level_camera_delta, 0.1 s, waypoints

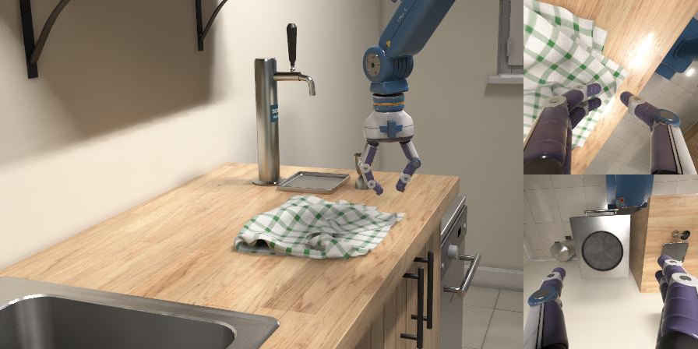R 375 6 1960, 0 100 0, -41 0 -91, 126, tips 0 -75 146, 12 74 147, -12 74 147. L 233 357 1366, 2 100 3, 100 -2 1, 26, tips 0 22 145, 12 -21 146, -12 -21 147. Camera 1340, -1 23 97, 100 4 0

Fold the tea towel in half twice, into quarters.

R499500501500500500500 L501506492497539502501t500501500i500499500m500499500
